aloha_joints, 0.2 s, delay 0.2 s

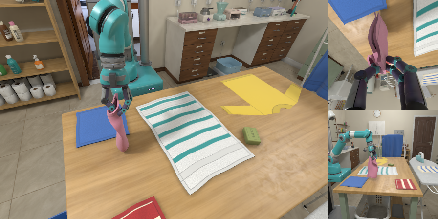R joints 16 34 56 -28 88 -113, 555 -147 205, 25 -11 -96, 31 95 -3, 0, tips 0 -5 122, 10 12 122, -10 5 124. Torso joints 511. Camera 937 -197 542, -66 35 -67, 43 90 5
[0.271, 0.591, 0.981, -0.491, 1.539, -1.979, 0.00, 0.000, -0.005, 0.122, 0.010, 0.012, 0.122, -0.010, 0.005, 0.124, 0.511]

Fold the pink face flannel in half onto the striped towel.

[0.060, 0.513, 1.122, -0.577, 1.480, -1.934, 0.00, 0.000, 0.012, 0.112, 0.010, 0.002, 0.118, -0.010, -0.009, 0.117, 0.511]
